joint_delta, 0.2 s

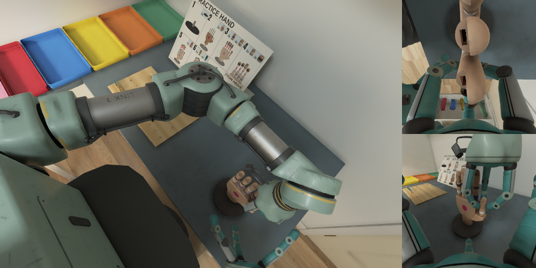R joints -26 41 -10 141 48 -12 109, 357 -147 164, 76 64 0, 56 -66 -50, 142, tips 0 -109 127, 96 55 129, -96 55 129. L joints 86 -8 -89 84 -131 111 87, 419 -147 140, 0 0 -100, 86 51 0, 22, tips 0 19 147, 16 -9 146, -16 -10 146. Torso joints 359. Base. Camera 199 -54 690, 38 29 -88, 75 -65 11

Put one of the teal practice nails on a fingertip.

Rt500500500i500500500m500500500 L508501504501505505498501t500500500i500500500m500500500 B500500500
